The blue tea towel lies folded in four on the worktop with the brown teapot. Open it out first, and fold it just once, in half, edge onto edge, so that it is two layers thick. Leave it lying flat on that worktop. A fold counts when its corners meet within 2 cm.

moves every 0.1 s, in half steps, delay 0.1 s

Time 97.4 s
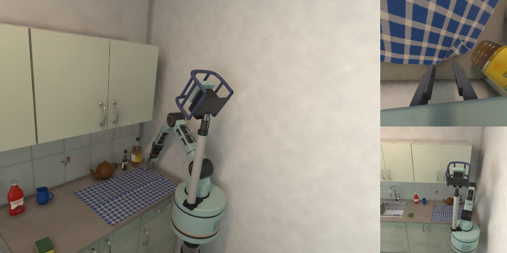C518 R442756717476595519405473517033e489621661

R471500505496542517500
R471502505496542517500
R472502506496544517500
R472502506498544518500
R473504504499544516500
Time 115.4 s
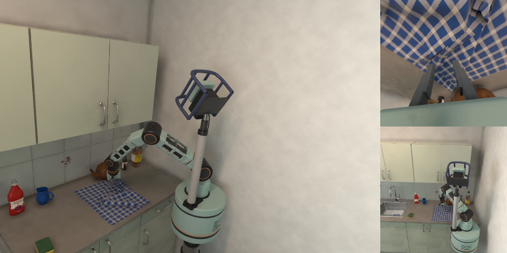C518 R399746614503598519407510465034e459621575

R525502535484456499500
R525504535484456499500
R525504535484456499500
R527506535485456497500
R526508534485456497500
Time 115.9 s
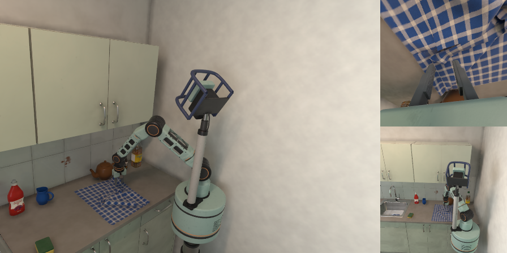C518 R404747621500600508424505436034e461615592

R524510533485458497500
R516508523488470499500
hold
hold
hold
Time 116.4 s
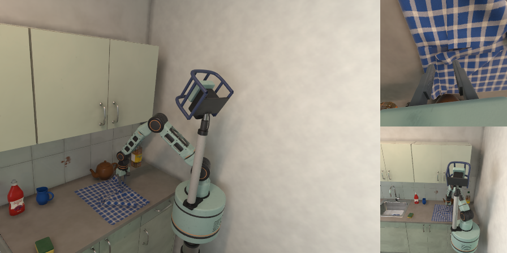C518 R408748627500600500440500420034e463614607

R500500500500500500500
hold
R500500500501508498500
R497502501502522494500
R496504502502534489500
R493506503501540488500
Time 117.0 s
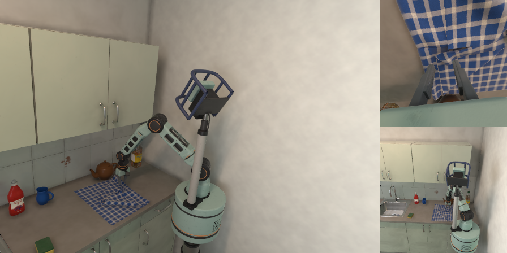C518 R408748626502600500435502424034e463614606

R494506501501542488500
R494504501502544489500
R494504501503544488500
R493504500503544488500
R493506503502544487500
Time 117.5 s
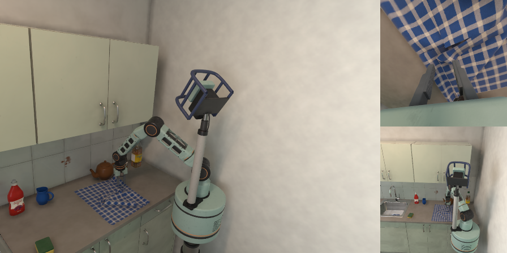C518 R406750627511599500415509448034e458619602

R494506501501544488500
R494506501501544488500
R494504501502544489500
R494504501503542488500
R494506501503542488500
